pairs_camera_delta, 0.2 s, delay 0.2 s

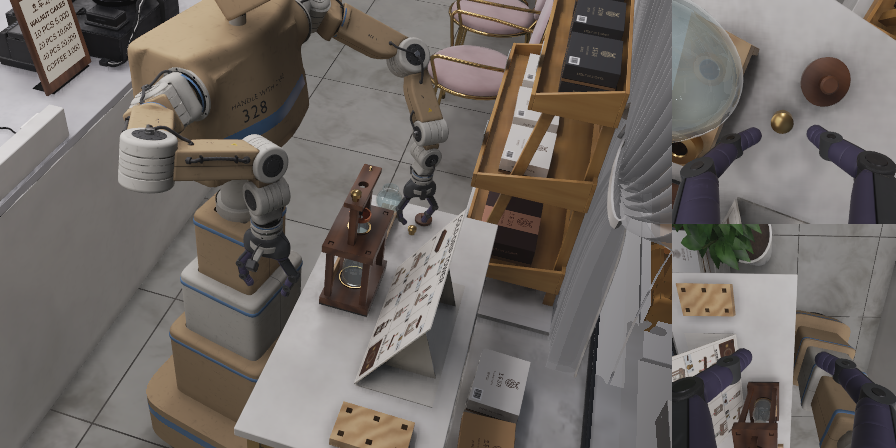R -138 122 1519, -5 75 66, -94 -26 21, 59, tips 0 -39 146, 0 37 147. L 227 -13 2198, -6 75 66, 98 -9 20, 42, tips 0 30 146, 0 -29 147. Base. Camera 1483, 5 -75 -66

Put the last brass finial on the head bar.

R: position x=+0 y=+0 z=+0 grip=+1 thumb thumb_x=+0 thumb_y=+0 thumb_z=+0 index index_x=+0 index_y=+0 index_z=+0 | L: position x=+0 y=+3 z=-1 rotation rx=-0.2 ry=+0.4 rz=-0.1 grip=+1 thumb thumb_x=+0 thumb_y=+0 thumb_z=+0 index index_x=+0 index_y=+0 index_z=+0 | base forward=+0 left=+0 turn_left=+0.0
